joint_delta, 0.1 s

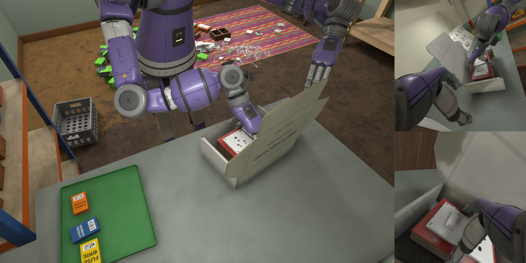R joints 58 20 -66 106 13 -87 64, 467 10 59, 1 0 -100, 100 6 1, 96, tips 16 -18 120, 21 100 126, 4 96 126, -13 95 122. L joints 52 59 -26 104 91 -72 -33, 466 237 191, 4 -8 -100, -50 86 -10, 70, tips 15 -4 124, 21 -90 125, 4 -89 125, -12 -89 121. Torso joints 500. Base. Camera 820 -409 677, -58 35 -74, 54 84 -3

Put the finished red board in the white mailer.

R487502488480485531507490t496516503i499480503m500484499r501493501 L500500500500500500500501t500500500i500500500m500500500r500500500
